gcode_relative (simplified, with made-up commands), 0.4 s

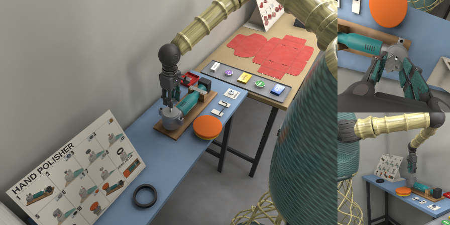R 672 -133 177, 0 0 -100, 0 100 0, 40. Base. Camera 162 527 929, 44 -55 -71, -80 -59 -4

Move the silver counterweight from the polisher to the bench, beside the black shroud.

G91 G1 X-3.1 Y4.6 Z-0.3 A0.0 B0.0 C0.0 S1.4
